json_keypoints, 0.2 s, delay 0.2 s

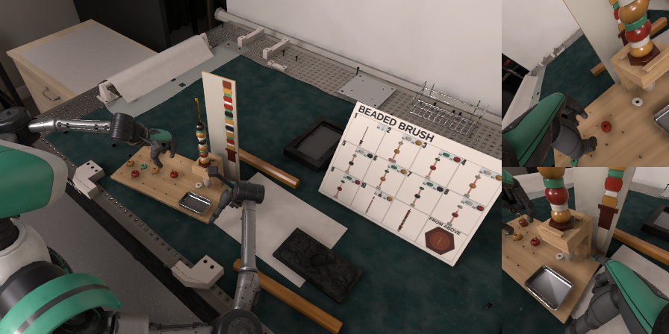R 563 -68 828, -39 38 -84, 87 44 -21, 90, tips 15 -12 123, 25 141 100, 6 43 74, -10 40 66, -21 39 59. L 555 154 887, 0 0 -100, -99 -13 0, 23, tips 15 -21 124, 15 -73 125, 6 -44 75, -10 -41 66, -22 -39 60. Base. Camera 116 -598 1706, 52 47 -72, 66 -75 -1
{"right": {"points": [609.2, -112.8, 929.0, 514.9, -91.8, 839.2, 610.6, -43.6, 816.7], "thumb": [15.1, -12.5, 122.8], "index": [24.8, 140.9, 100.3], "middle": [6.4, 43.2, 74.3], "ring": [-9.8, 40.3, 66.2], "little": [-21.4, 38.7, 59.2]}, "left": {"points": [554.6, 154.2, 1006.9, 533.6, 151.4, 886.8, 575.8, 157.1, 886.9], "thumb": [15.1, -20.6, 124.2], "index": [15.4, -73.0, 125.1], "middle": [6.4, -43.5, 74.6], "ring": [-10.2, -40.6, 66.1], "little": [-21.6, -39.1, 59.8]}, "base": [0.0, 0.0, 0.000]}

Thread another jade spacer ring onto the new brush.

{"right": {"points": [602.2, -116.6, 928.3, 507.8, -95.6, 838.8, 603.0, -47.7, 816.0], "thumb": [15.0, -12.1, 122.5], "index": [24.2, 142.1, 98.3], "middle": [6.2, 43.3, 74.0], "ring": [-9.8, 40.3, 66.3], "little": [-21.2, 38.7, 59.2]}, "left": {"points": [554.7, 154.2, 1006.8, 533.5, 151.4, 886.8, 576.0, 157.2, 886.8], "thumb": [15.4, -20.2, 124.0], "index": [15.5, -73.4, 124.8], "middle": [6.3, -43.0, 74.3], "little": [-21.4, -38.5, 59.3]}, "base": [0.0, 0.1, 0.000]}
